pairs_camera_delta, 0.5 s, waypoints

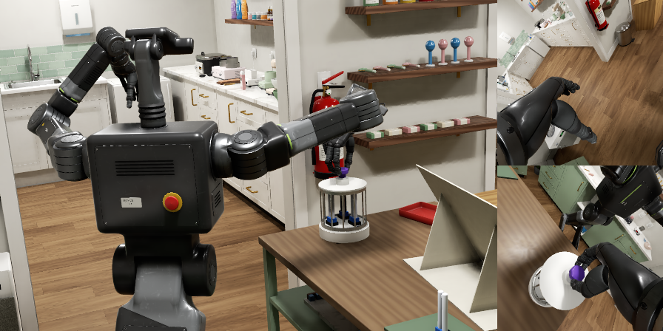R 274 10 2001, 6 97 25, -74 21 -64, 26, tips 16 26 124, 23 67 125, 6 66 124, -11 43 55, -22 42 51. L -354 -202 2132, 7 97 25, -19 26 -95, 96, tips 15 12 123, 21 -106 124, 4 -106 125, -13 -107 122, -28 -104 102. Base. Camera 1625, -7 -97 -25

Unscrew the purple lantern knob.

R: position x=+0 y=+0 z=+0 rotation rx=+2.0 ry=+30.2 rz=+7.6 grip=+7 thumb thumb_x=+0 thumb_y=-3 thumb_z=+0 index index_x=+0 index_y=+4 index_z=+0 middle middle_x=+0 middle_y=+4 middle_z=+0 ring ring_x=+0 ring_y=+0 ring_z=+0 little little_x=+0 little_y=+0 little_z=+0 | L: position x=-1 y=+0 z=+0 rotation rx=+0.0 ry=+0.0 rz=-0.1 | base forward=+0 left=+0 turn_left=+0.0
